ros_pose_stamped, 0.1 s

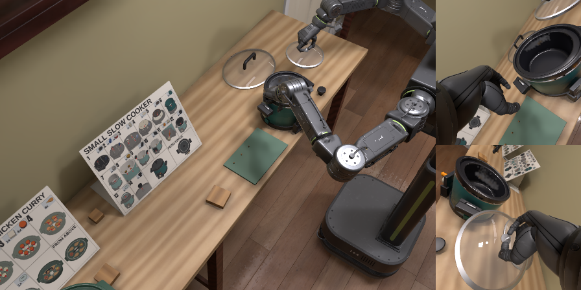R 570 -25 179, 0 0 -100, 49 87 0, 9, tips 15 23 91, 15 52 92, 5 38 53, -9 36 47, -18 35 43. L 503 331 199, 0 -1 -100, -91 42 0, 22, tips 13 -15 105, 13 -63 105, 5 -36 62, -8 -34 55, -18 -33 50. Base. Camera 31 1332 1399, 36 -49 -80, -81 -59 0
right_pose: {position: {x: 0.5700, y: -0.0246, z: 0.1788}, orientation: {x: -0.255, y: -0.967, z: 0.000, w: 0.002}}
right_gripper: {position: 0.0092}
right_thumb: {thumb_x: 0.0146, thumb_y: 0.0234, thumb_z: 0.0912}
right_index: {index_x: 0.0151, index_y: 0.0525, index_z: 0.0916}
right_middle: {middle_x: 0.0052, middle_y: 0.0378, middle_z: 0.0527}
right_ring: {ring_x: -0.0085, ring_y: 0.0356, ring_z: 0.0472}
right_little: {little_x: -0.0183, little_y: 0.0354, little_z: 0.0429}
left_pose: {position: {x: 0.5028, y: 0.3307, z: 0.1993}, orientation: {x: 0.539, y: -0.843, z: 0.002, w: 0.002}}
left_gripper: {position: 0.0220}
left_thumb: {thumb_x: 0.0128, thumb_y: -0.0151, thumb_z: 0.1045}
left_index: {index_x: 0.0126, index_y: -0.0629, index_z: 0.1054}
left_middle: {middle_x: 0.0054, middle_y: -0.0365, middle_z: 0.0624}
left_ring: {ring_x: -0.0084, ring_y: -0.0343, ring_z: 0.0552}
left_little: {little_x: -0.0182, little_y: -0.0330, little_z: 0.0503}
base: {forward: 0.0000, left: 0.0000, turn_left: 0.000}

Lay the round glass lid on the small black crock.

right_pose: {position: {x: 0.5552, y: 0.0447, z: 0.2099}, orientation: {x: -0.254, y: -0.967, z: -0.003, w: 0.001}}
right_gripper: {position: 0.0000}
right_thumb: {thumb_x: 0.0153, thumb_y: 0.0336, thumb_z: 0.0864}
right_index: {index_x: 0.0168, index_y: 0.0422, index_z: 0.0861}
right_middle: {middle_x: 0.0052, middle_y: 0.0378, middle_z: 0.0526}
right_ring: {ring_x: -0.0089, ring_y: 0.0349, ring_z: 0.0477}
right_little: {little_x: -0.0178, little_y: 0.0349, little_z: 0.0432}
left_pose: {position: {x: 0.5027, y: 0.3309, z: 0.1995}, orientation: {x: 0.539, y: -0.843, z: 0.002, w: 0.002}}
left_thumb: {thumb_x: 0.0121, thumb_y: -0.0150, thumb_z: 0.1045}
left_index: {index_x: 0.0126, index_y: -0.0632, index_z: 0.1054}
left_middle: {middle_x: 0.0054, middle_y: -0.0365, middle_z: 0.0626}
left_little: {little_x: -0.0180, little_y: -0.0330, little_z: 0.0504}
base: {forward: 0.0000, left: -0.0001, turn_left: 0.000}
